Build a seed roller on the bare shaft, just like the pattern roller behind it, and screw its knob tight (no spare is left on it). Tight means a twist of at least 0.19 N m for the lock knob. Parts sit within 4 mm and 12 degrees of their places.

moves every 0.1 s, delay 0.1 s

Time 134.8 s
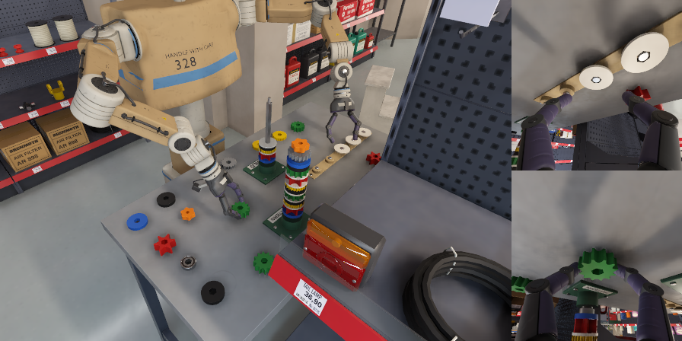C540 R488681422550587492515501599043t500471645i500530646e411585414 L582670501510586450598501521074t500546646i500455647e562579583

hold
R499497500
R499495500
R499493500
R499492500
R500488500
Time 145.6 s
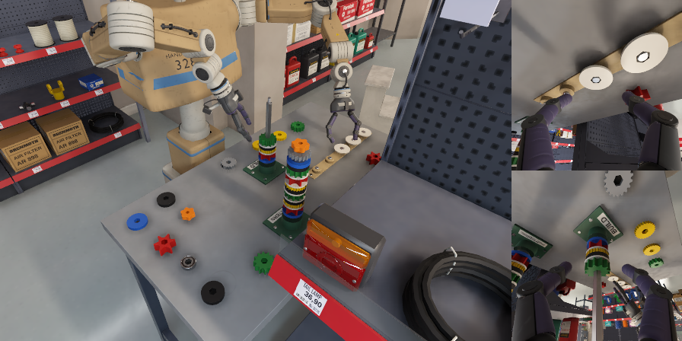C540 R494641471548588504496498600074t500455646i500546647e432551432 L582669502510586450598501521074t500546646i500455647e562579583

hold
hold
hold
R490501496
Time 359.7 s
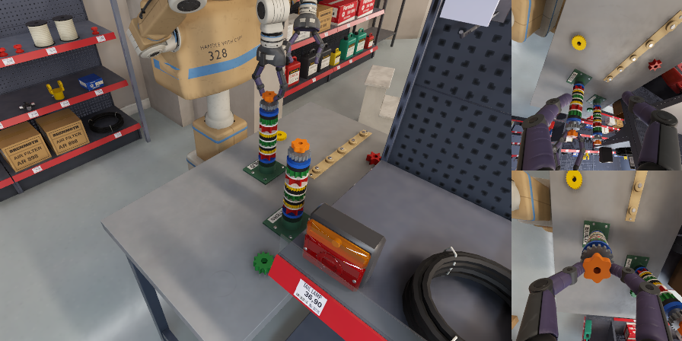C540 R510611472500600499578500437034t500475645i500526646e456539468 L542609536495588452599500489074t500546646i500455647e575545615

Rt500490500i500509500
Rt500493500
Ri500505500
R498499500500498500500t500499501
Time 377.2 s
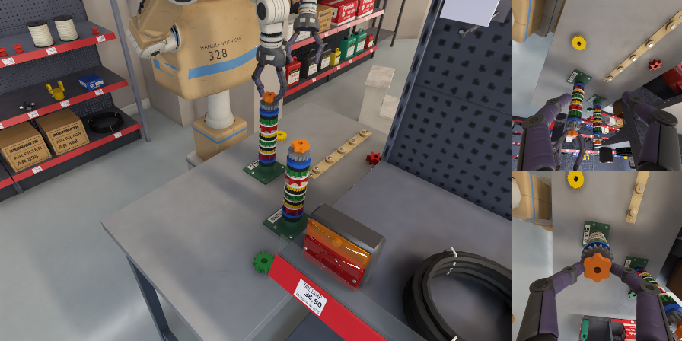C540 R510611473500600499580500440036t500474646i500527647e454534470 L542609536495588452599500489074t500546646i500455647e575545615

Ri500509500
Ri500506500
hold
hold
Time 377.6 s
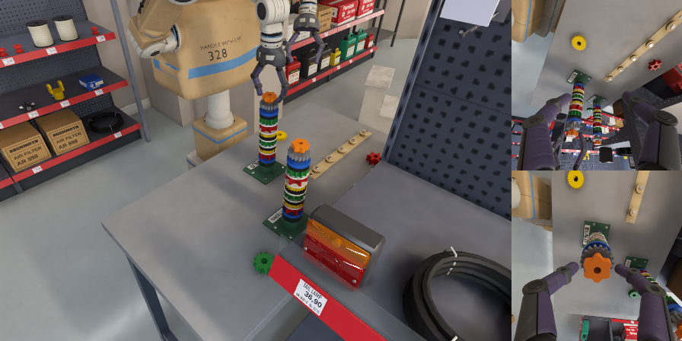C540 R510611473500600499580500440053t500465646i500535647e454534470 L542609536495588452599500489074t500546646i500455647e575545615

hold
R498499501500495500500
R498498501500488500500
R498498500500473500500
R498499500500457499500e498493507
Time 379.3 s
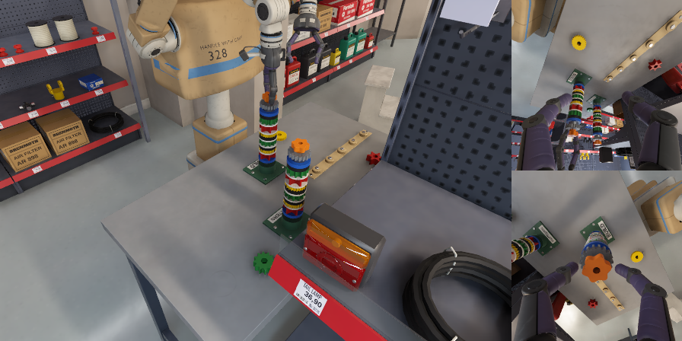C540 R510611473500600501474499597053t500465646i500535647e451527477 L542609536495588452599500489074t500546646i500455647e575545615

R498499500499443500500
R498499500500444500500e502502500
R498499500500443500500e502501499
R498499500500442499500e501502497
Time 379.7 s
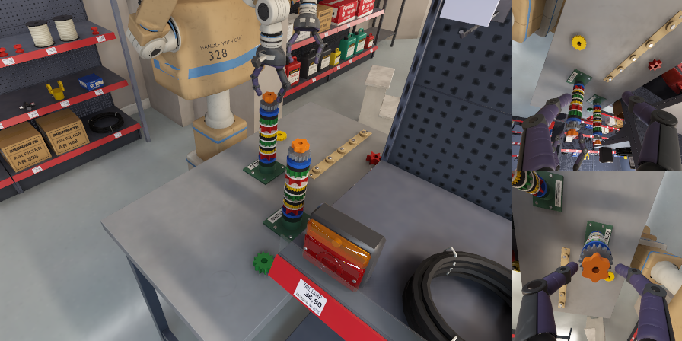C540 R510611473500600501412499548053t500465646i500535647e451527478 L542609536495588452599500489074t500546646i500455647e575545615

R498499500500443499500e501501499
R498499500500443500500e502501501
R498498500500443500500e502501501
R498498500500444500500e502502500
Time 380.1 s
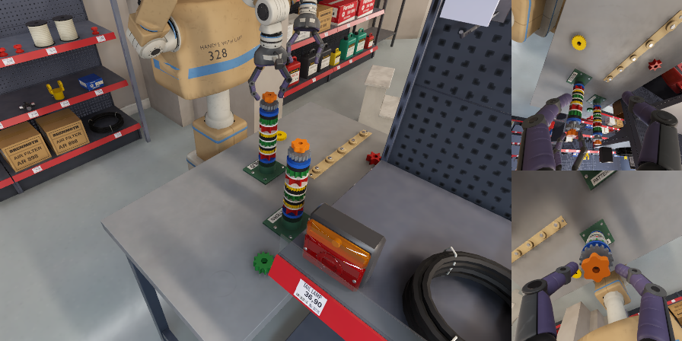C540 R510611473499600500405500469053t500465646i500535647e451527478 L542609536495588452599500489074t500546646i500455647e575545615

R498499500500443499500e502502499
R499499500500443499500e502501500
R498499500500448500500e502501500
R498499500499457500500
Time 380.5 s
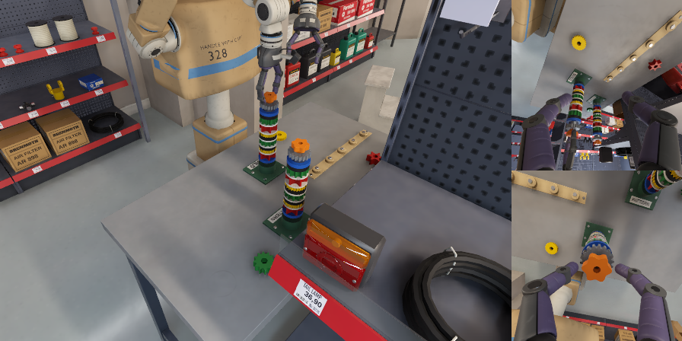C540 R510611473500600500457500410053t500465646i500535647e451527478 L542609536495588452599500489074t500546646i500455647e575545615

R498499501500472500500
R498499500500487500500
hold
hold
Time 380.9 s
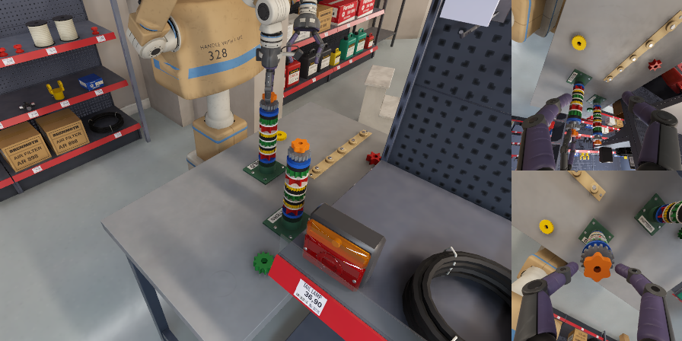C540 R510611473499600500489500401053t500465646i500535647e451526479 L542609536495588452599500489074t500546646i500455647e575545615

Rt500501500i500499500
Rt500512500i500488500
hold
Rt500512500i500488500
Rt500501500i500499500
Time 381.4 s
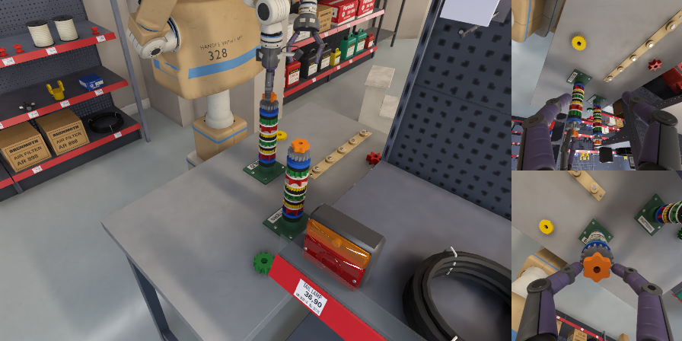C540 R510611473499600500489500401042t500471646i500530647e451526479 L542609536495588452599500489074t500546646i500455647e575545615

Rt500505498i500492497
Rt500510496i500485495
Rt500513495i500481493
Ri500482494
Rt500514496i500481494
Rt500513496
R498498501500505499500
R499498501500513499500
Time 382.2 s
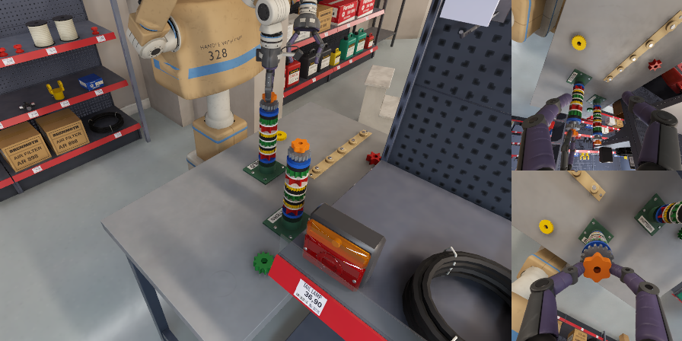C540 R510611473499600500489500401031t500476646i500524646e451527479 L542609536495588452599500489074t500546646i500455647e575545615

R499498500500526500500
R498498500500541500500
R498499500500550500500
R498499500500553500500
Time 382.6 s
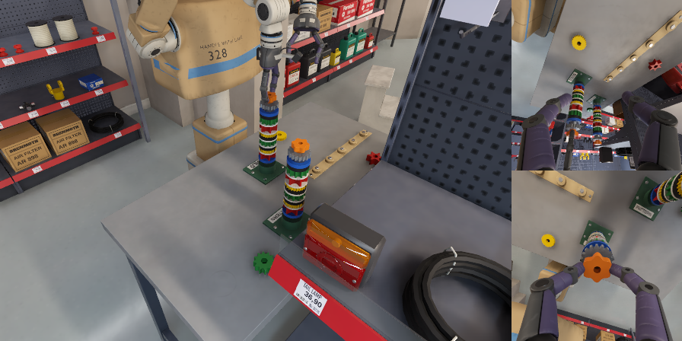C540 R510611473500600500455500411031t500476646i500524646e452528477 L542609536495588452599500489074t500546646i500455647e575545615

R498498500500554500500
R498499500500555500500
R498499500500554500500
R498499500500553500500
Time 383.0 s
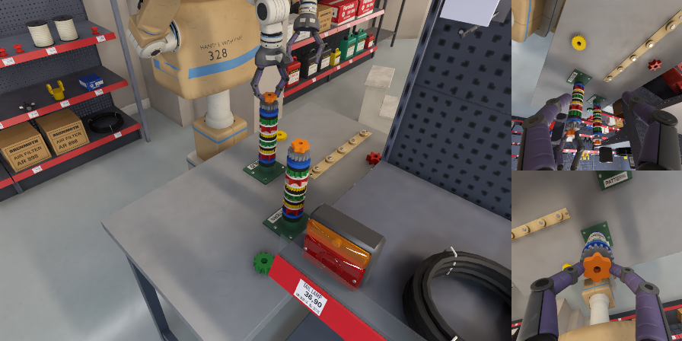C540 R510611473500600500406500466031t500476646i500524646e453531473 L542609536495588452599500489074t500546646i500455647e575545615

R498499501500553500500e503505497
R498499501500554500500e502501500
R498499500500553500500e502501501
R498499500500554500500e501501501
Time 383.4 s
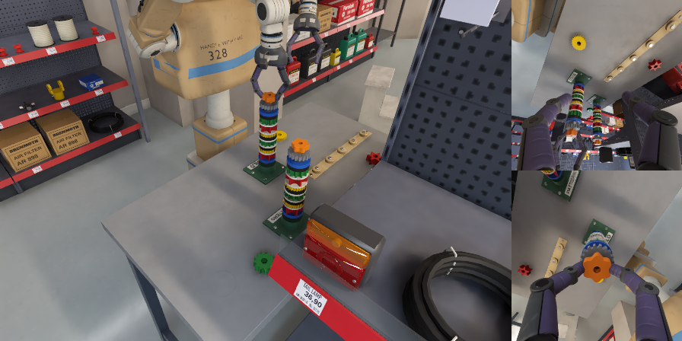C540 R510612473500600500409500540031t500476646i500524646e454533471 L542609536495588452599500489074t500546646i500455647e575545615

R498499500500554500500
R497498500500553500500e501501500
R497498500501554500500e500499502
R498499501501554500500e500499502
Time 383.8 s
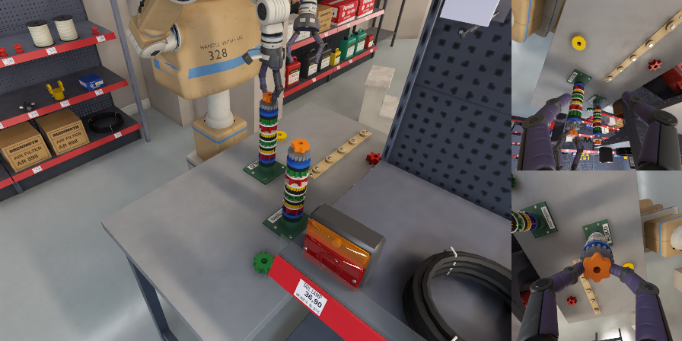C540 R510612473500600500462500592031t500476646i500524646e454533471 L542609536495588452599500489074t500546646i500455647e575545615

R498499501500554500500e501501501
R498498501500553500500e502501501
R498498501500553500500e502502500
R498499500500555500500e501501500
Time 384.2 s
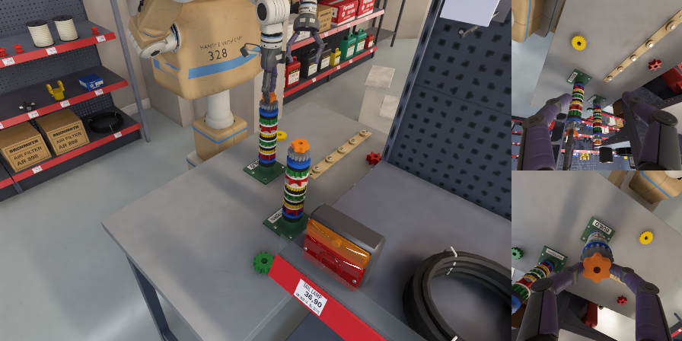C540 R510612473501600500536500593031t500476646i500524646e454533471 L542609536495588452599500489074t500546646i500455647e575545615

R498499500500554500500e501501500
R498498501500554500500e501501500
R498499500500489500500e502501501
hold
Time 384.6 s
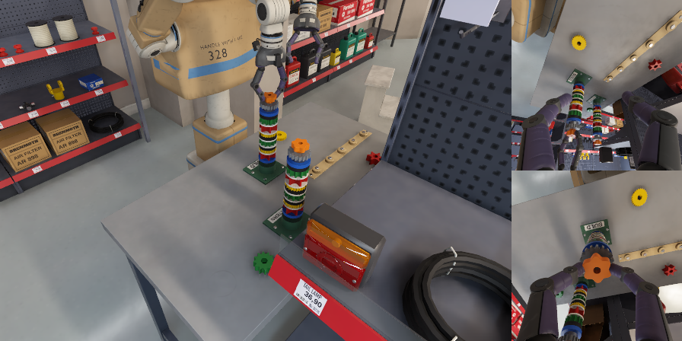C540 R510612473500600500590500543032t500476646i500524646e454533471 L542609536495588452599500489074t500546646i500455647e575545615

hold
hold
hold
R498499500500502500500t500516495i500477492
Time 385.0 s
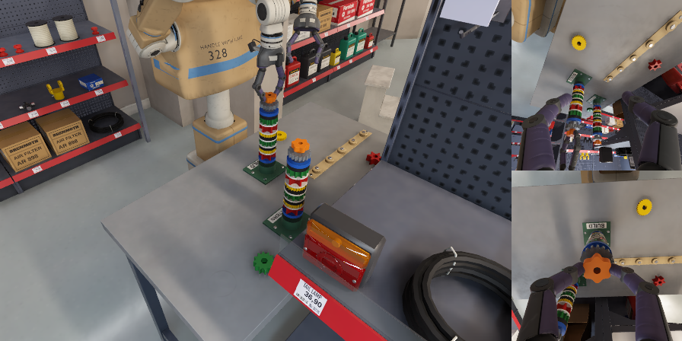C540 R510612472500600500575500566032t500476646i500524646e454533472 L542609536495588452599500489074t500546646i500455647e575545615

R498499500500504500500t500519493i500473489
R498499500500505500500i500472489
R498499500500505499500t500520493i500471489
R498499500500505499500
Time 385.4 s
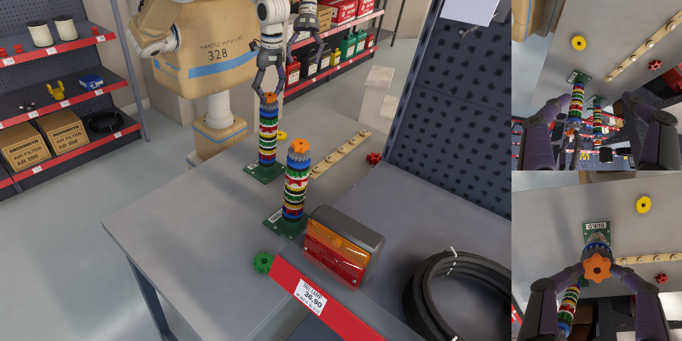C540 R510612472500600500579500562031t500476646i500524646e454533471 L542609536495588452599500489074t500546646i500455647e575545615

R498499500500505500500
R498499501500505500500
R499499501500505500500
R499499500500505500500e501497504
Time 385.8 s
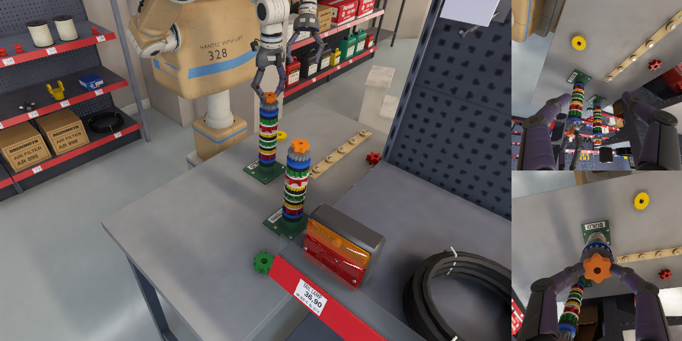C540 R510612473501600500583499556031t500477646i500524646e454534471 L542609536495588452599500489074t500546646i500455647e575545615

R498499500500504500500
R498499500500503500500
hold
hold
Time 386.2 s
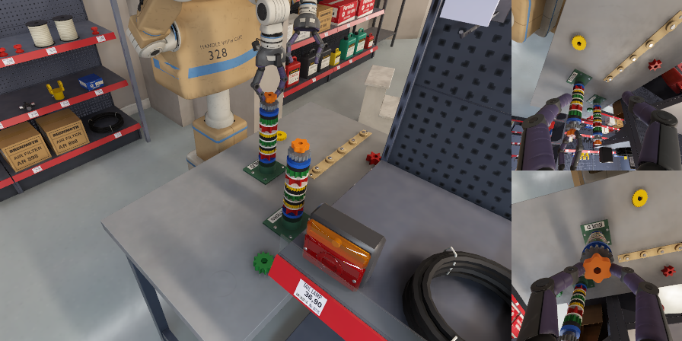C540 R510612473501600500585500552031t500477646i500524646e454533472 L542609536495588452599500489074t500546646i500455647e575545615

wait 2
R498499500500501500500
R498499500500503500500
R498499500500504500500
hold
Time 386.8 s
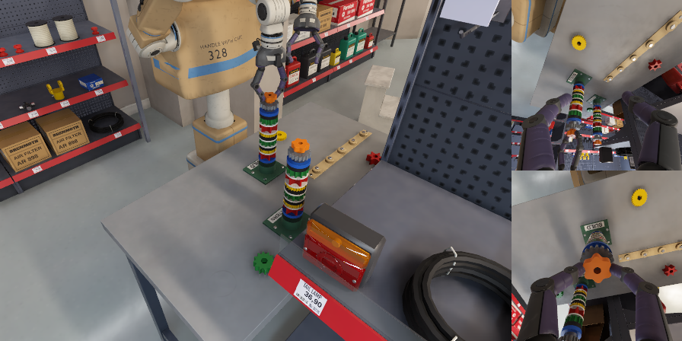C540 R510612472500600500586500550031t500477646i500524646e454533472 L542609536495588452599500489074t500546646i500455647e575545615

R498499500500503499500
R498499501500504499500
R498499501500504500500
R498499500500503500500
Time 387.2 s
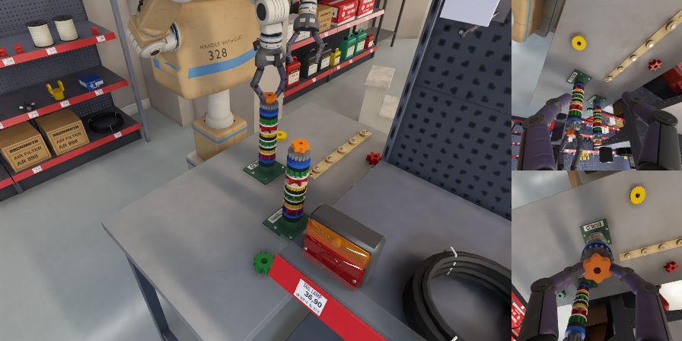C540 R510612472501600500588499547031t500477646i500525646e454533471 L542609536495588452599500489074t500546646i500455647e575545615

R498499501500500500500
hold
hold
hold
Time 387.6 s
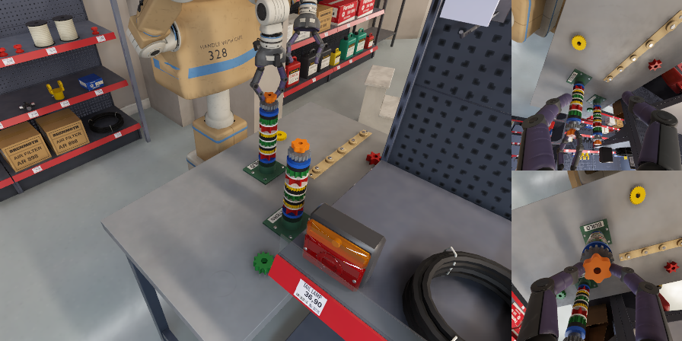C540 R510612473501600500588499547031t500477646i500525646e454533471 L542609536495588452599500489074t500546646i500455647e575545615

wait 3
R498499501500502500500
R499499501500503500500
R499499501500503500500
R498499501500503500500
hold
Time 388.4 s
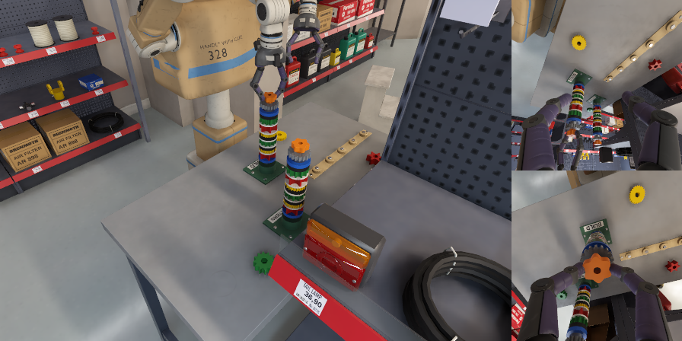C540 R510612473501600500589500545031t500476646i500524646e454533471 L542609536495588452599500489074t500546646i500455647e575545615

hold
hold
R498499500500502499500
hold
hold
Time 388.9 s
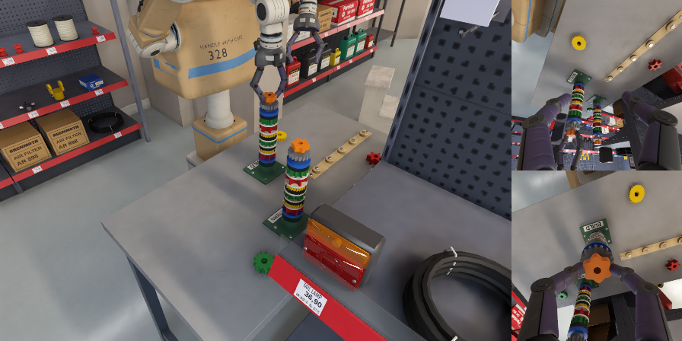C540 R510612472501600500590499544031t500476646i500525646e454533471 L542609536495588452599500489074t500546646i500455647e575545615

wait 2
Rt500510497i500485495
Rt500501500i500499500
Rt500498500i500502500
Rt500496500i500504500
R499499501t500489500i500510500
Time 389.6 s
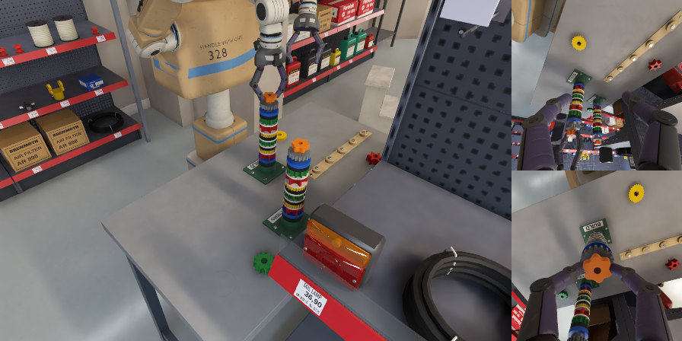C540 R510612473501600500590499544036t500474646i500527647e453533471 L542609536495588452599500489074t500546646i500455647e575545615

Rt500478499i500521499
Rt500482500i500517500
Rt500490500i500510500
Rt500498500
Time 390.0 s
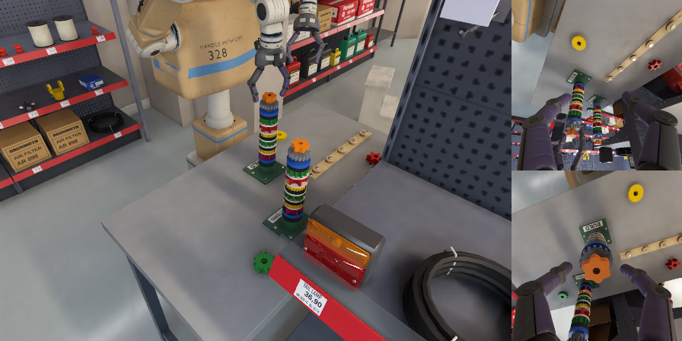C540 R510612473501600500590499543073t500454646i500545647e454533471 L542609536495588452599500489074t500546646i500455647e575545615

hold
R498496500
R498490500
R498484500
R497478500e498488516
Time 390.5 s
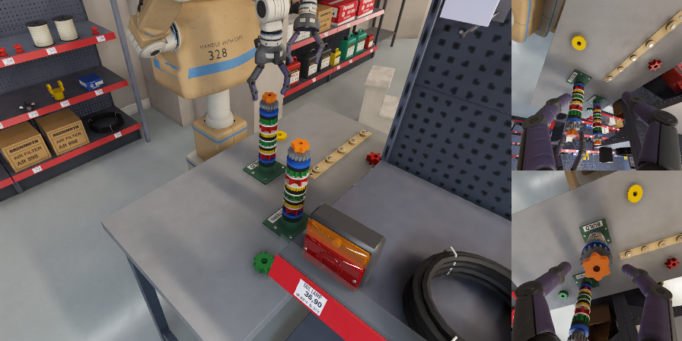C540 R510609473501600500590499543075t500454646i500545647e453532471 L542609536495588452599500489074t500546646i500455647e575545615

R494475499
R489472496
R481475492
R473483489
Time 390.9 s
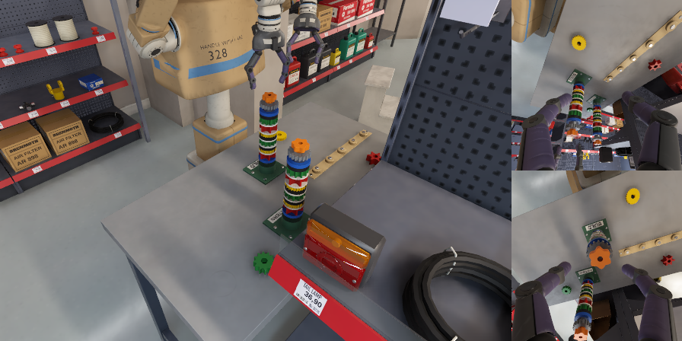C540 R508599472502600500590499543075t500454646i500545647e450527476 L542609536495588452599500489074t500546646i500455647e575545615

R468491488
R467494487500500501500e474492490
R466494487
R466493487
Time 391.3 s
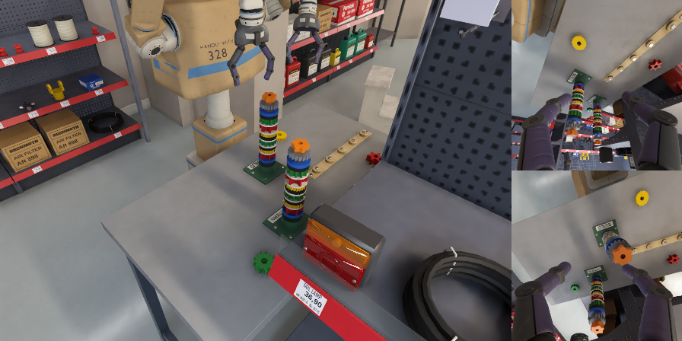C540 R496595466501600500590499543075t500454646i500545647e439523473 L542609536495588452599500489074t500546646i500455647e575545615

R469494488
R473495490
R479496492
R484497495
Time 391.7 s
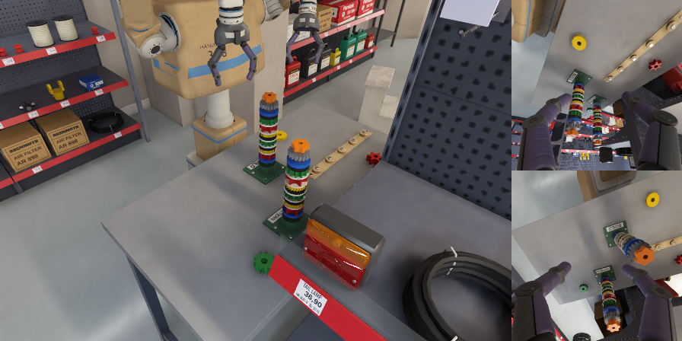C540 R484593462501600500590499543075t500454646i500545647e428522469 L542609536495588452599500489074t500546646i500455647e575545615

R489497497
hold
hold
hold
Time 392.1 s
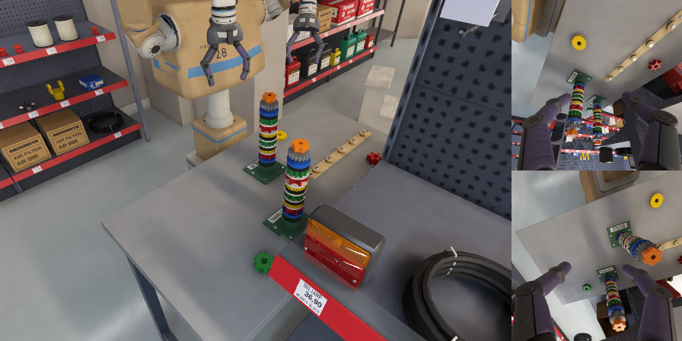C540 R481593460501600500590499543075t500454646i500545647e424522468 L542609536495588452599500489074t500546646i500455647e575545615

hold
hold
R499499501
hold
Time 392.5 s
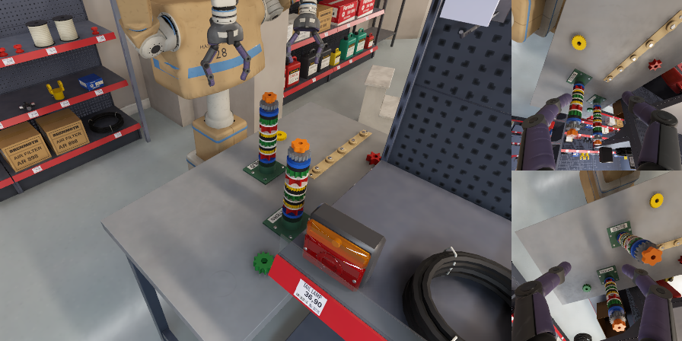C540 R481593460501600500590499543075t500454646i500545647e424522468 L542609536495588452599500489074t500546646i500455647e575545615

hold
R499499501
hold
hold
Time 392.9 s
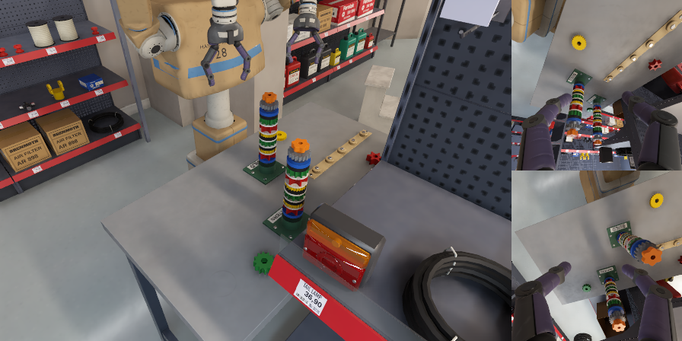C540 R481593460501600500590499543075t500454646i500545647e424522468 L542609536495588452599500489074t500546646i500455647e575545615

done
